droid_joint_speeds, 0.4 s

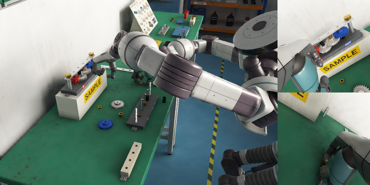R joints 111 50 -75 118 45 -83 69, 766 -161 1, 6 -1 -100, 100 -7 7, 4, tips 24 39 133, 27 73 135, 9 54 90. L joints -13 141 56 101 82 -58 66, 847 163 205, 7 0 -100, -100 -5 -7, 16, tips 25 -32 134, 25 -84 135, 8 -55 93. Torso joints 280. Base. Camera 265 1194 877, 30 -78 -55, -93 -36 0

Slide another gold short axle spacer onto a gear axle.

[0.05, 0.00, -0.01, 0.00, 0.05, -0.02, 0.00, 1.00, 0.003, 0.011, -0.003, 0.002, -0.011, -0.003, 0.000, 0.001, -0.012, 0.00, 0.00, 0.00, 0.00, 0.00, 0.00, 0.00, 0.86, 0.000, 0.000, 0.000, 0.000, 0.000, 0.000, 0.000, 0.000, 0.000, 0.001, 0.000, 0.000, 0.000]
